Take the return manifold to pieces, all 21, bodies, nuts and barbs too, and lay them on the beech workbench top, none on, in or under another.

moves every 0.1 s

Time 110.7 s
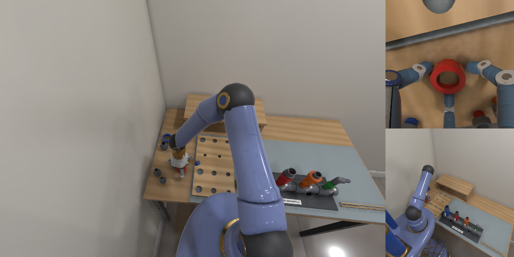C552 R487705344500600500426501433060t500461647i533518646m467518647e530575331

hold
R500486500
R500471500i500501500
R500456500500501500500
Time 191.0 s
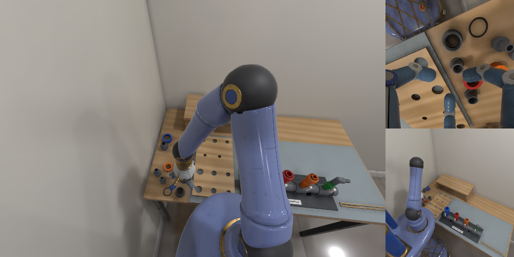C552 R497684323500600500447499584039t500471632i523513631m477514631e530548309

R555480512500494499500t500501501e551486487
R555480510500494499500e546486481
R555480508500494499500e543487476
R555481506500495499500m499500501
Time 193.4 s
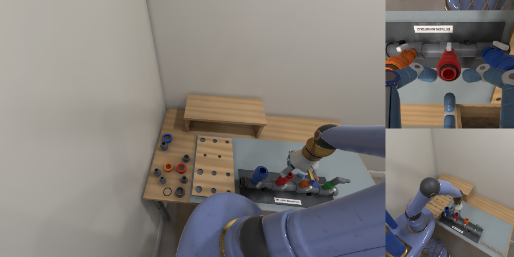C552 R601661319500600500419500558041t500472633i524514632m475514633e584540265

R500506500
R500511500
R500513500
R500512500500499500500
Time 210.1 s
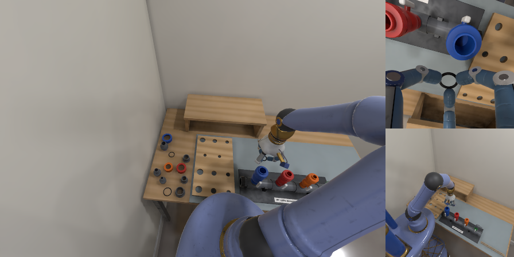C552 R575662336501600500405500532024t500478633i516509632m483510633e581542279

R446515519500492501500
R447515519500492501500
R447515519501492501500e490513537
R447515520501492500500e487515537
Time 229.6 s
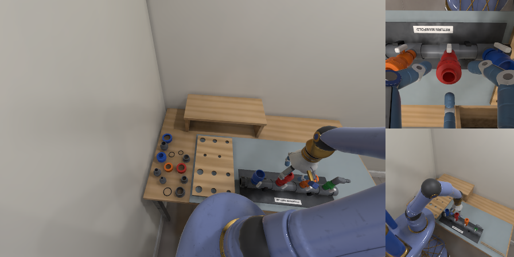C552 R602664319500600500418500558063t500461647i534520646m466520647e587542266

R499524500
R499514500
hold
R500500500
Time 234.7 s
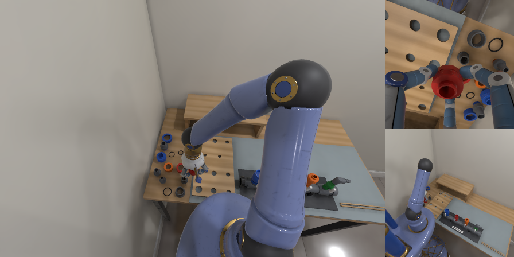C552 R500674327501600500404501528038t500471647i522513645m477514646e544546309

R445510492500494501500
R445510491500494501500
R446510490500495501500
R447511489500495501500e463521512
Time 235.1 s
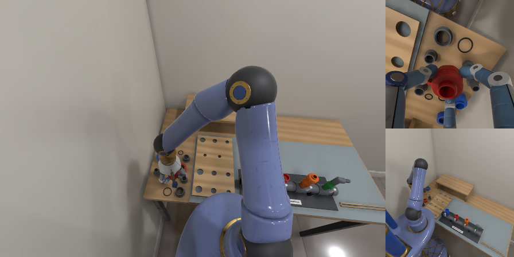C552 R477679323501600500402501520038t500471647i522513645m477514646e528554315

R448513488500495501500e463523510
R454522488501496501500e461526509
R463532490501496501500i473481483m530474477
R478539494
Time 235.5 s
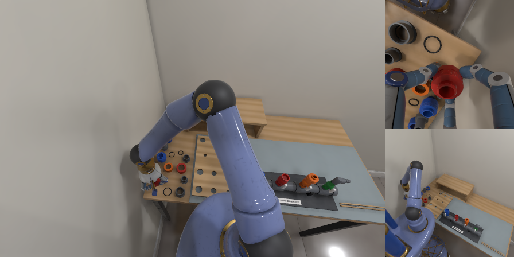C552 R459686319501600500401501514038t500471647i521513645m477514646e512565320

R491540497
R499533499
R501523500
R501512501
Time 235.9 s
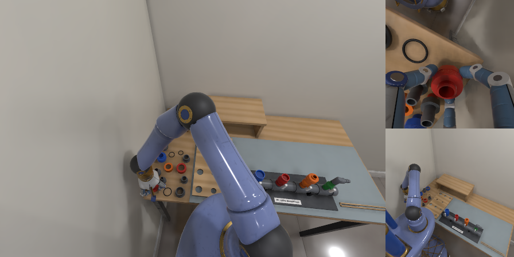C552 R455703318501600500401501513038t500471647i521512645m476514646e504575322

Ri474482483
hold
hold
Rt500517494i486490493m517487491
Rt500501500i499500500m501500500
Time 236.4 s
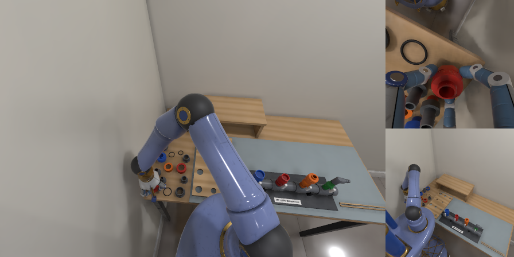C552 R455703318500600500401500513038t500470647i521512645m476514646e503575322

Rt500499500i501500500m499500500
Rt500499500i501500500m499500500
Rt500498500i501500500m499500500
Rt500498500i501501500m498500500
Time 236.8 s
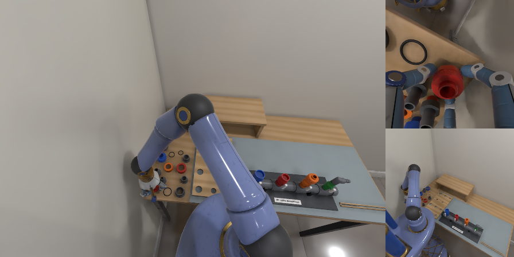C552 R455703318500600500401500513043t500468647i524514645m475515646e503575322

Rt500495499i506504500m494503500
Ri507504501
R500500500t500498500
hold
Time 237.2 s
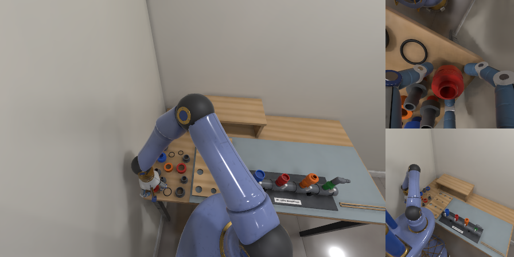C552 R455704318500600500401500513054t500463646i529517646m470517646e503575322

hold
hold
R501487500
R504473501
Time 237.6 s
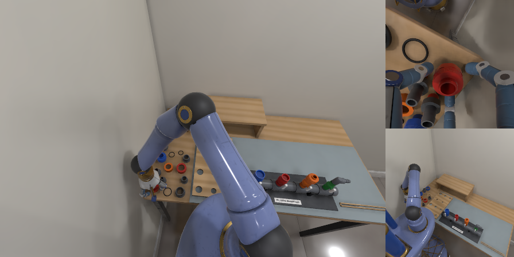C552 R456700318500600500401500513056t500464647i531518646m469518646e504574321

R516463503500501500500
R529462507500503500500
R542469510499504500500e543470496
R551479511499504499500e544476496
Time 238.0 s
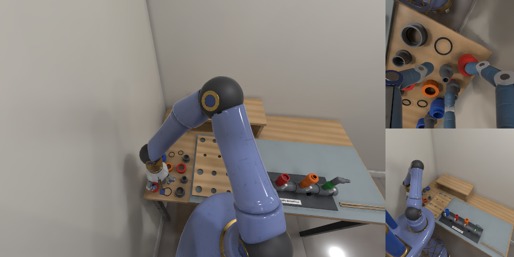C552 R469686321499600500401499517056t500464647i531518646m469518646e517561319

R556486511499504499500e543478494
R557487510500504499500e541479490
R557487509500505499500
R557487509500505499500
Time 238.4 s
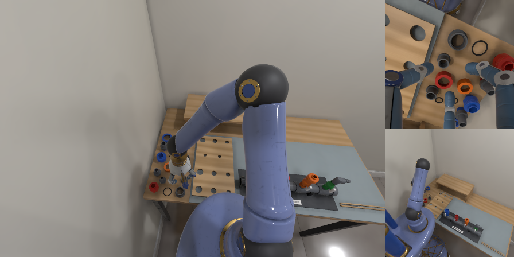C552 R492681325500600501403500523056t500464647i531518646m469518646e535552314

R557487508499505499500
R557487506499504500500
R558487505500504499500
R556487504500505499500
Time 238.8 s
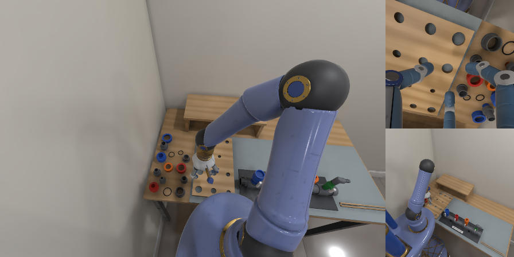C552 R516675328500600500404499529056t500464647i531518646m469518646e551544305

R556487504500505499500
R557487503500505499500
R557487501500505499500e531492470
R557487500499505499500e528494469
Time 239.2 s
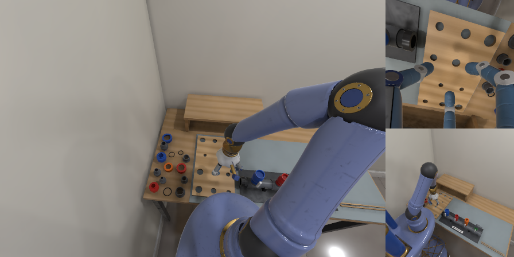C552 R539670328499600500407499536056t500464647i531518646m469518646e565540293

R558487500500504499500e523494468
R558486499500504499500
R558486497500505499500
R558486496500505499500
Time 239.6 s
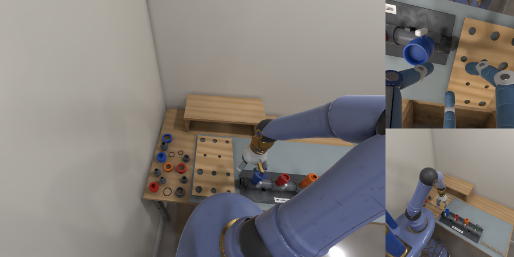C552 R563664328499600500409499542056t500464647i531518646m469518646e573538279

R557487495500505499500
R556487494499505499500
R557487493499505499500
R557486492500505499500
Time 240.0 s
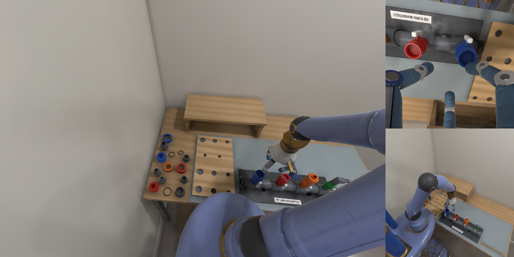C552 R586658325499600500412499548056t500464647i531518646m469518646e579538269

R556486491500505499500e514505481
R556487490500505499500
R556488489499504499500
R556489489499504499500
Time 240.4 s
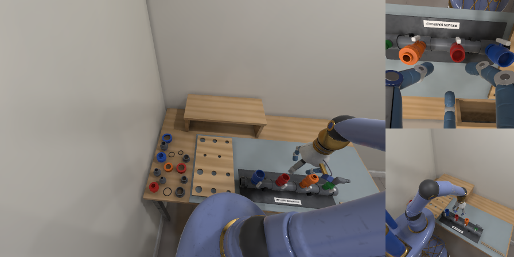C552 R607654321499600500415499553056t500464647i531518646m469518646e585540262

R554496488500505499500
R550506488500505499500
R533519492
R515527497
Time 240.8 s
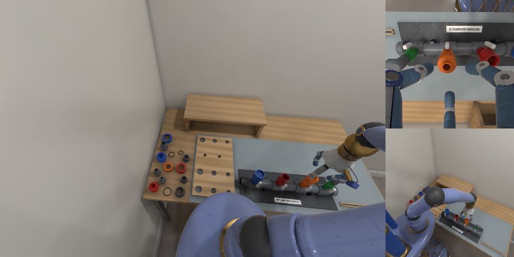C552 R627657317499600500418499558056t500464647i531518646m469518646e594546259

R504520500
hold
hold
hold
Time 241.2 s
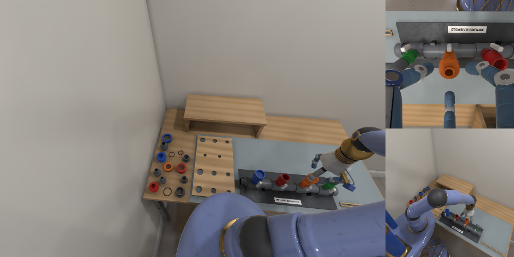C552 R627661317500600500418500558056t500464647i531518646m469518646e597548260

R499511500e506505501
R499522500e512510504
R499526501e513512506
R500523501
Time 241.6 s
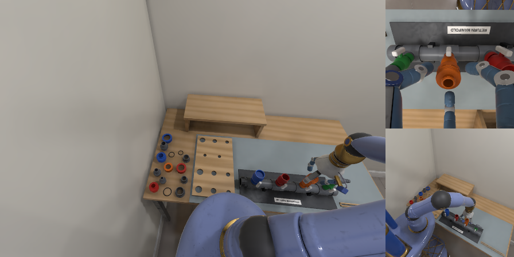C552 R627668317500600500418500558056t500464647i531518646m469518646e600552262

R499514500
R500505499
hold
Rt500503500i498499500m502499500
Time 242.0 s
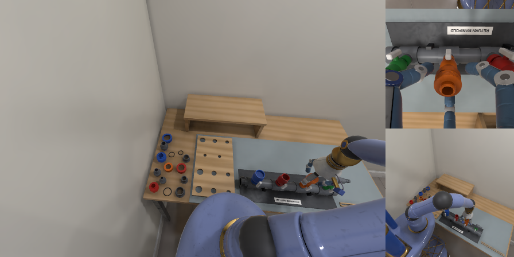C552 R627672317500600500418500558056t500464647i531518646m469518646e602553263

Rt500509500i493496500m507496500
Rt500512500i490494500m510494500
Rt500510500i491495500m510494500
Rt500506497i493496497m507496497
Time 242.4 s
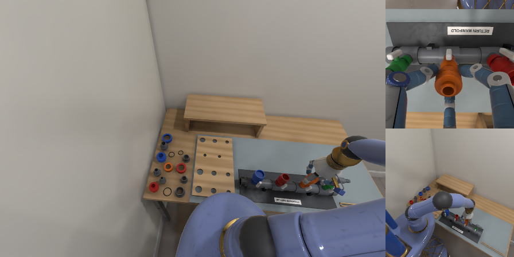C552 R627672317500600500418500558038t500472648i522513647m477514647e602553263

Rt500515493i484491491m517490491
Rt500525487i473484482m528484482
Rt500527486i472484481m530482480
hold
Rm529482481
hold
Rt500525487i474483483
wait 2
R500497501
R500495501
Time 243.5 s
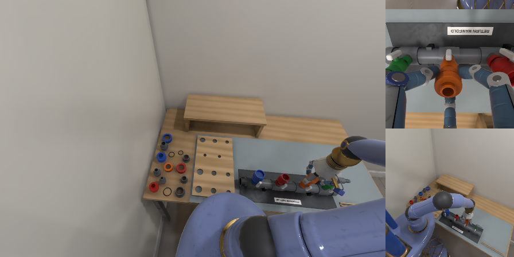C552 R627672316500600500418500558034t500474646i520512645m478513645e602554263

R500492501m528481481
R500490501
R499488500
R500489500
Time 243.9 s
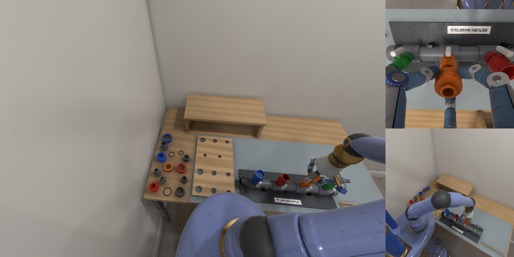C552 R627668317500600500418500558034t500474645i520512645m478514645e600552262

R500488500
R500489500
R500493500m528479480
hold
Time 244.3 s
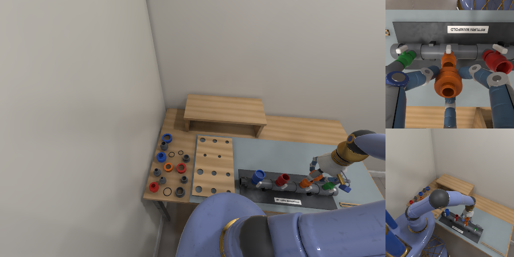C552 R627665317500600500418500558034t500474645i520512645m478514645e598550261

hold
hold
R496487501
R489476504
R473480511500498500500
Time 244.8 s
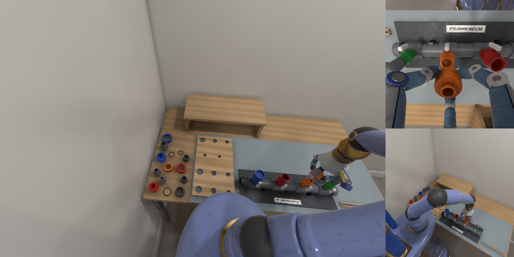C552 R626661317500600500418500558034t500474645i520512645m478513645e595547260

R458493518500496500500
R450505523500495500500
R448510523500495500500e493497520
R448513523500495501500m527478480e495500522
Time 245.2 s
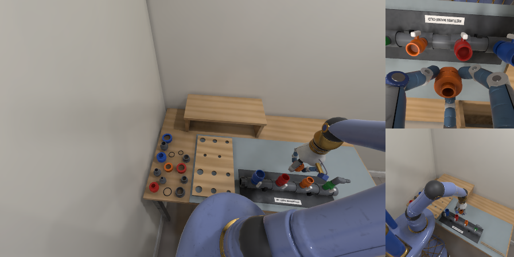C552 R609659325501600500415501553034t500474645i520512645m478513645e589544267

R448513523500495501500e495502525
R447513523500495501500
R448513522501495501500
R448514522501495501500i476483483
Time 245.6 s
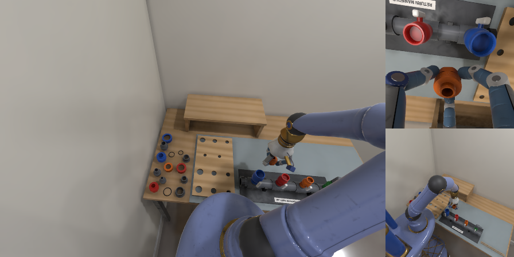C552 R585666335500600500411501546034t500474645i519511644m478512645e586544279

R448513522500496501500
R448513523500496501500
R448513523500495500500
R448513522501495500500e486512536
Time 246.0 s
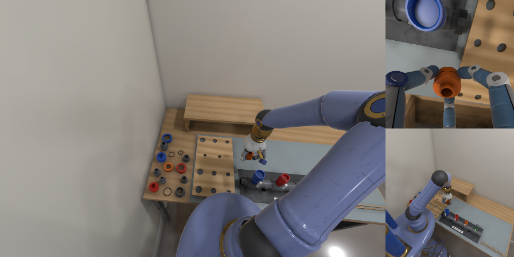C552 R563671345501600499409501541033t500473646i519511644m477512645e581548294

R447513522501495501500
R448513522501495501500t500526487i476485485
R449513522500495501500
R448513522500496501500
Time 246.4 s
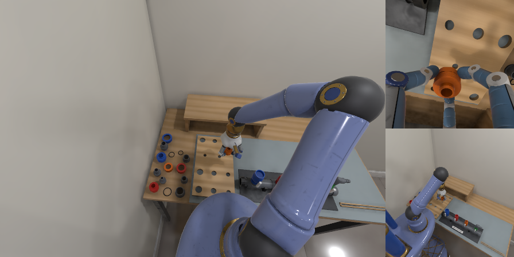C552 R544677353500600500406500535033t500473646i519511644m477512645e573554310

R449513522501496500500
R448513522501495500500
R447512522501495500500
R449512522501496501500e473525526
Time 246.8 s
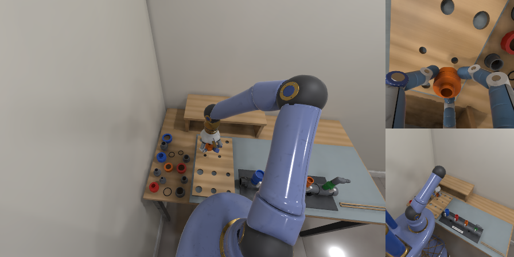C552 R523682362501600499404501528033t500473646i519511644m477512645e560563323

R449513522501496501500e472527524
R449513522501495501500e469529523
R449513522501495500500t500527486i477485485e466529520
R449513522501495500500
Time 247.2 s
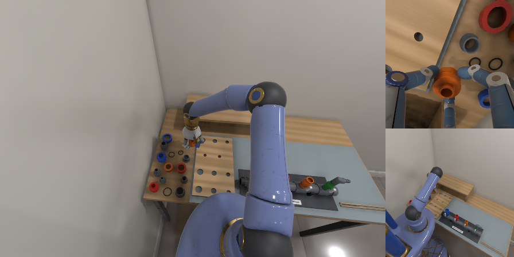C552 R498689372500600499402501521033t500473645i519511644m477512645e548575333

R451515522501496500500
R459521518501496501500
R469527514501497501500
R484527508i478485486m528478479
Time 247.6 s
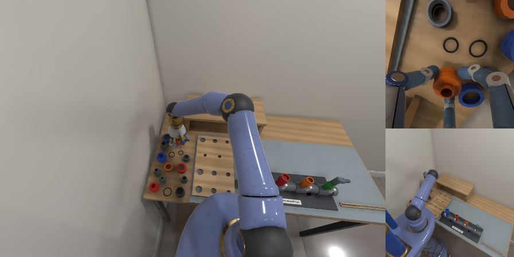C552 R481697380500600499401501516033t500473645i519510644m477512645e533590338

R494522504
R500512501
hold
Rt500526487i478486486
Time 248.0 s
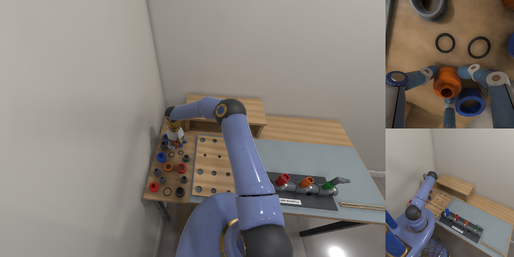C552 R479703381500600500401500515033t500473645i519510644m478512645e531594339

hold
Rt500520491i483490491m523484486
Rt500507498i494496498m508493497
Rt500499500i501500500m499500500
